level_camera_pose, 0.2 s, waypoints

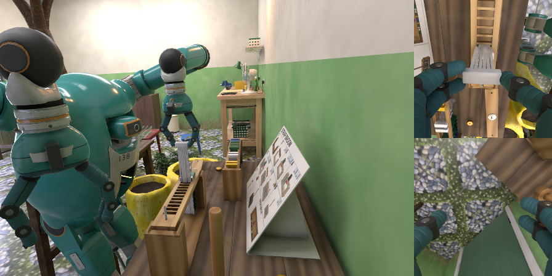R -219 211 315, 0 100 0, 81 0 59, 84, tips 0 -51 145, 12 50 147, -12 50 147. L -90 211 712, 2 100 1, -99 2 16, 38, tips 0 27 145, 12 -27 146, -12 -28 147. Base. Camera 504, -2 28 96, 100 6 0
R445553329500600500581500559084t500500500i500500500m500500500 L477553428502600501401502516038t500500500i500500500m500500500 B500500500

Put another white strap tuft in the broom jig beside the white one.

Rm500501500 L477553428502600501401502516023t500489497i500508498m500508498
